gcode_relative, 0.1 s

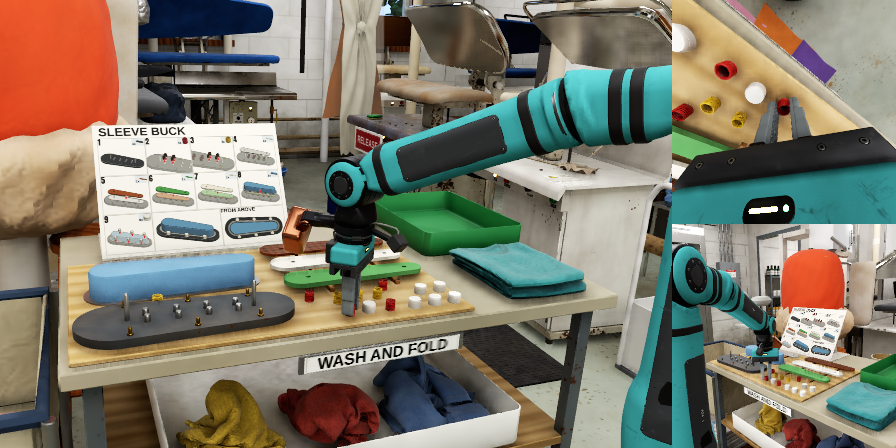R 570 7 28, 0 0 -100, -32 95 0, 17. Base. Camera -37 863 490, 58 -76 -29, -79 -61 4

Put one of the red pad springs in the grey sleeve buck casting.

G91 G1 X0.5 Y1.1 Z6.1 A0.0 B0.0 C0.0 S9.2
